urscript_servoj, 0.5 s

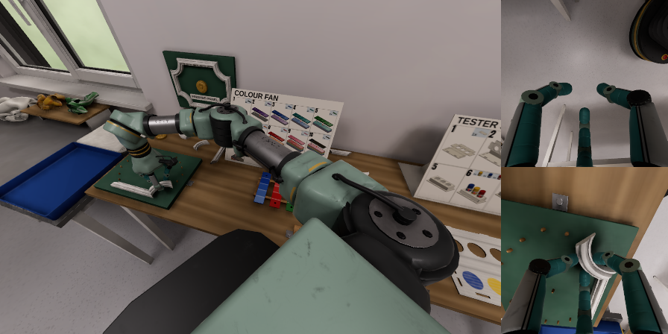R joints 85 9 -88 64 -129 107 96, 592 -32 47, 0 0 -100, -26 97 0, 25, tips 0 -19 146, 19 11 147, -17 10 146. L joints 90 61 -93 76 -122 104 -140, 524 482 71, 0 0 -100, -54 -84 0, 45, tips 0 30 147, 26 -15 146, -26 -15 146. Torso joints 306. Base. Head -39 47. Camera 88 -48 541, 52 -43 -73, -63 -78 0
servoj([1.4751, 0.1578, -1.5403, 1.1194, -2.2582, 1.8678, 1.6753]) # right
rq_move(211) # right
set_thumb([0.000, -0.019, 0.146]) # right
set_index([0.019, 0.011, 0.147]) # right
set_middle([-0.017, 0.010, 0.146]) # right
servoj([1.5662, 1.0684, -1.6298, 1.3252, -2.1292, 1.8162, -2.4491]) # left
rq_move(175) # left
set_thumb([0.000, 0.030, 0.147]) # left
set_index([0.026, -0.015, 0.146]) # left
set_middle([-0.026, -0.015, 0.146]) # left
set_torso([0.306])
set_base([0.000, 0.000, 0.0000])
set_head([-0.6841, 0.8212])

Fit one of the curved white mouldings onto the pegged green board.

servoj([1.4504, 0.1497, -1.5425, 1.1082, -2.2664, 1.8443, 1.6842]) # right
rq_move(237) # right
set_thumb([0.000, -0.015, 0.145]) # right
set_index([0.012, 0.006, 0.143]) # right
set_middle([-0.014, 0.010, 0.145]) # right
rq_move(174) # left
set_thumb([0.000, 0.031, 0.146]) # left
set_middle([-0.027, -0.015, 0.146]) # left
set_base([0.000, 0.000, 0.0004])
